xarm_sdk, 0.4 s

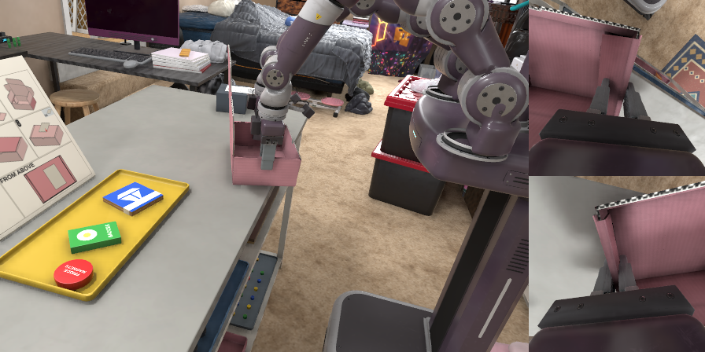R 563 -62 843, 9 3 -100, -38 93 -1, 13. L 480 143 865, 4 -9 -100, -38 92 -10, 28. Base. Camera 287 979 1283, 20 -86 -47, -96 -27 10
right.set_servo_cartesian([563.4, -61.8, 842.8, -179.6, 5.4, -157.8])
right.set_gripper_position(118)
left.set_servo_cartesian([480.5, 142.9, 864.9, -174.4, 0.0, -157.7])
left.set_gripper_position(255)
base.move(0.0, 0.0, 0.0)

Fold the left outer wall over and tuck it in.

right.set_servo_cartesian([561.3, -59.5, 843.0, -180.1, 4.2, -157.9])
right.set_gripper_position(0)
left.set_servo_cartesian([480.6, 147.6, 842.5, -180.5, 12.4, -157.8])
left.set_gripper_position(170)
